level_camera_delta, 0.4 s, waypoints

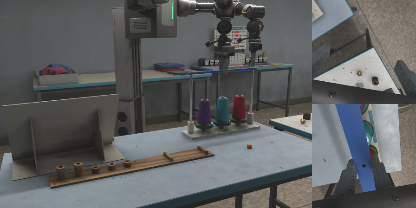R 330 169 1469, 0 100 1, -39 0 92, 26. L 571 162 1763, 0 100 0, 35 0 94, 110. Camera 485, 0 22 98, 100 2 0

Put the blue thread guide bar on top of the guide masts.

R500506501500500500475 L500500500500500500500
